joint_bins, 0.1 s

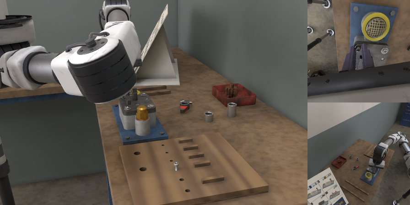R joints 62 95 -70 143 -71 98 -24, 511 50 80, 0 0 -100, 95 30 0, 15. Torso joints 481. Base. Camera 400 -822 383, 21 91 -36, 97 -24 -3

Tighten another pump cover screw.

128 127 127 129 126 128 87 34 129 128 128 128
